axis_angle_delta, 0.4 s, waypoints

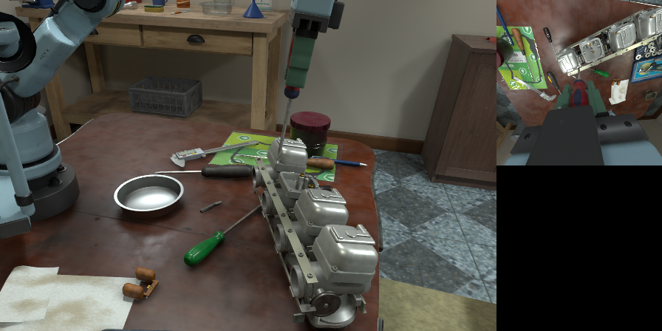R 394 -284 269, -13 3 -99, -56 -83 5, 31. Camera 26 -741 424, 47 74 -48, 85 -52 3

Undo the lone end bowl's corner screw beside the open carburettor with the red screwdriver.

position: -0.2 0.0 0.7; rotation: -0.62 -0.79 0.02 0.8; gripper: 2.2
